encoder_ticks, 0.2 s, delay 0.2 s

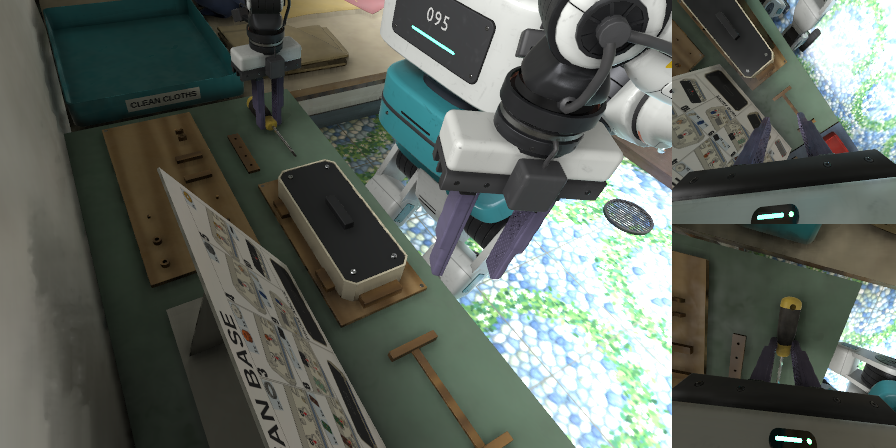R joints 87 71 -93 138 -94 87 -23, 305 -260 12, 0 1 -100, -100 0 0, 27. L joints 133 65 -106 108 115 -107 -80, 377 328 230, 0 0 -100, -83 56 0, 50. Torso joints 278. Base. Camera 672 467 583, -42 -52 -74, -83 55 9
3042,2861,991,3614,976,3033,1782,27,3567,2786,845,3277,3356,829,1142,50,278,0,0,2048

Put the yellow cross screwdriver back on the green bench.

3039,2861,990,3614,971,3030,1782,41,3567,2786,845,3277,3356,829,1142,50,278,0,0,2048
